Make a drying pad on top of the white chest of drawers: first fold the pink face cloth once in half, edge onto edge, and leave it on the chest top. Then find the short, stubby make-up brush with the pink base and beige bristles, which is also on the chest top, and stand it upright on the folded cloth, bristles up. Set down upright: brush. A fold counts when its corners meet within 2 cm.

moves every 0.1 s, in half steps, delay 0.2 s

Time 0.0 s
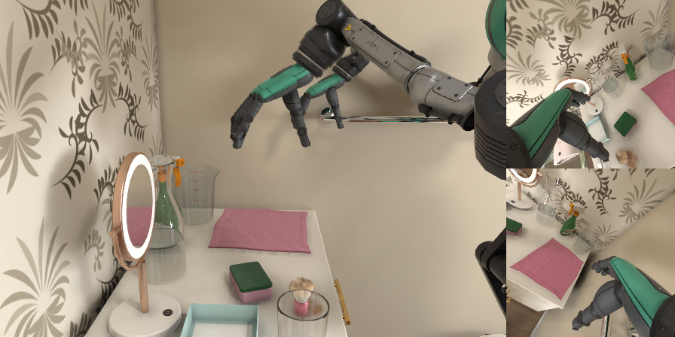C517 R543551525499600500400499504096t515488623i521606624m504606625r487607622l472604602e644538520 L510540429500600500600500496096t515512623i521394624m504394625r487393622l472396602e571520356

hold
Re493512488
R500498500e480532467
Re470542454
Re466540449
Re465536447
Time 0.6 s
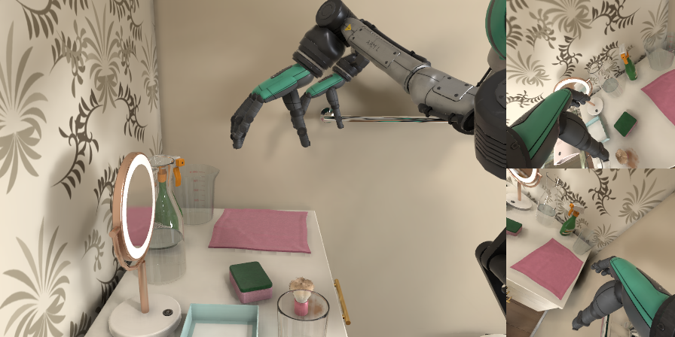C517 R543551525499600500400499504096t515488623i521606624m504606625r487607622l472604602e642541517 L510540429500600500600500496096t515512623i521394624m504394625r487393622l472396602e571520356

Re472524458
hold
hold
hold
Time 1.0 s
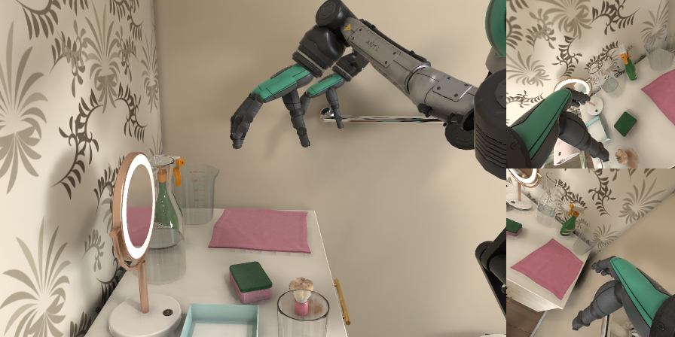C517 R543551525499600500400499504096t515488623i521606624m504606625r487607622l472604602e635549507 L510540429500600500600500496096t515512623i521394624m504394625r487393622l472396602e571519356

hold
R496502500502502499500t500505501i500495501m500494500r500495500l500496502 L506506515500504500500t500495501i500505501m500506500r500506500l500504502
R489508500502504499500t500511501i500489501m500489500r500489500l500492504 L513514531500510500500t500489501i500511501m500511500r500511500l500508504
R486512502503508501500t500511501i500488501m500488500r500488500 L518524549500516500500t500489501i500512501m500512500r500512500
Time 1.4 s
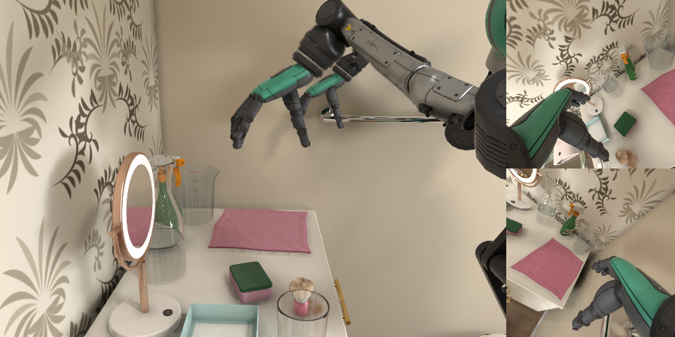C517 R543551525500600500400500504096t515488623i521605624m504606625r487607622l472604602e635549506 L510540430500600500600500496096t515512623i521395624m504394625r487393622l472396602e571519356

R484514502503510501500t500513500i500488500m500488500r500488500l500495502 L523530560500520500500t500487500i500512500m500512500r500512500l500505502
R483516501504510500500t500512500i500489500m500488500r500488500l501494503 L525532565500522500500t500488500i500511500m500512500r500512500l501506503
R483516501504510500500t500512500i500489500m500488500r500488500l501490503 L525532565500522500500t500488500i500511500m500512500r500512500l501510503
R483516501504510498500t500513500i500489500m500488500r500488500l500486502 L525532565500522500500t500488500i500511500m500512500r500512500l500514502
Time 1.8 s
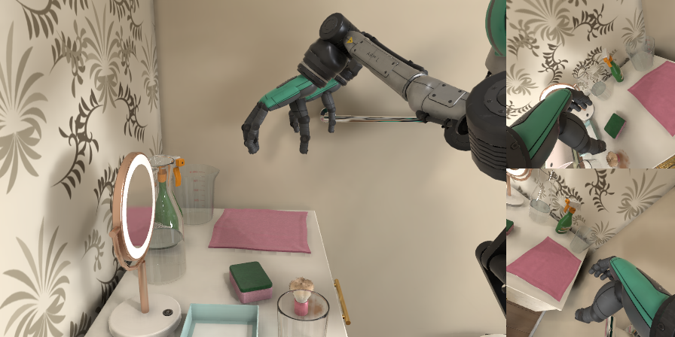C517 R540554525500600502401500510072t515503624i521590626m504591625r488591622l472596606e634549506 L514546441500600500599500484072t515497624i521410626m504409625r488409622l472404606e572521361

R481516501504510498500t500511500i500489500m500488500r500488500l500485501 L522532564501520502500t500489500i500511500m500512500r500512500l500515501e503500533
R481516501504512500500t500510500i500489500m500489500r500489500l500488500 L522532564501520502500t500490500i500511500m500511500r500510500l500512500e496486528
R481518501504512500500t500503500i500494500m500495500r500495500l500495500 L524530564500522500500t500493500i500506500m500505500r500505500l500505500e491476525
R481516501504510500500t500502500i500497500m500497500r500497500l500496500 L524528564502522499500t500498500i500503500m500503500r500503500l500504500e490470528
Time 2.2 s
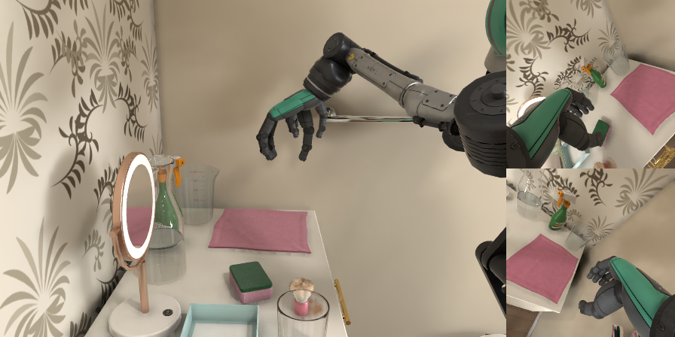C517 R536558526501600505402500518042t515518624i521575626m504575625r488576622l472579609e632549505 L519553455500600500595500468043t515482624i521425626m504425625r488424622l472421609e573522368

R483516501502510499500t500499500i500498500 L522530563502520499500t500501500i500502500e491468532
R486512502502508499500t500505499i500496499m500498499 L518524553501516502500t500496499i500504499m500503499e495470530
R489510500502506499500t500502500i500499500m500499500 L515520541501514502500t500498500i500501500m500501500e497476523
R492508501503506501500t500503500i500499500m500499500 L510512530502510499500i500499500e499482518
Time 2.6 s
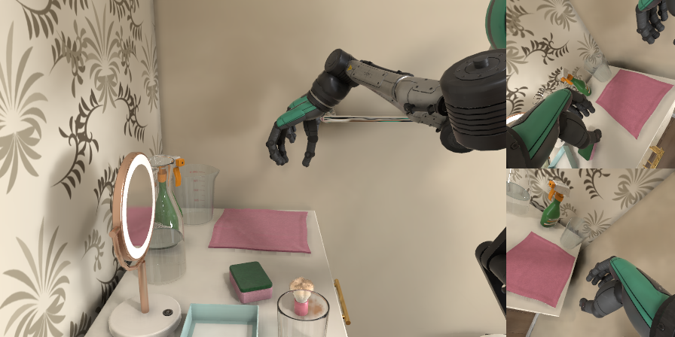C517 R532561526502600507403500526035t515521624i521570626m504571625r488571622l472573609e629550503 L524560469500600499588499453034t515479624i521430626m504429625r488429622l473427609e571516375

R496506500503504501500t500500501i500502500m500500501 L507510521502506499500e501490513
R497502499 L505502511
L501500502500502500500
hold
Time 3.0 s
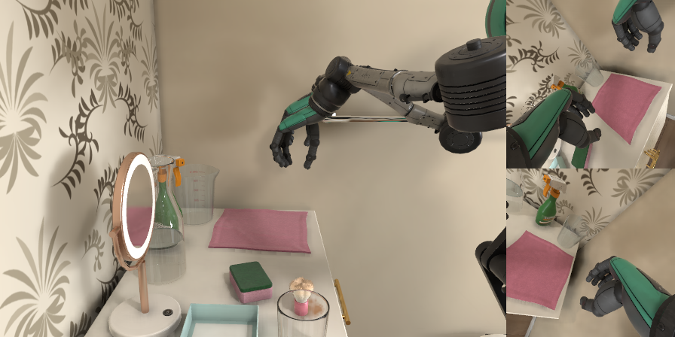C517 R530563526502600509404500529031t515523625i521569625m504570626r488571622l472573609e628550503 L527563475500600500585500447032t515477624i521430625m504430625r488429622l473427609e571512380

Rt500500499 L500500500
hold
R500506500e498508501 L502508499e504518500
R500518500e499518503 L502520499e509542501
R500532500e500532504 L502534499e510562504
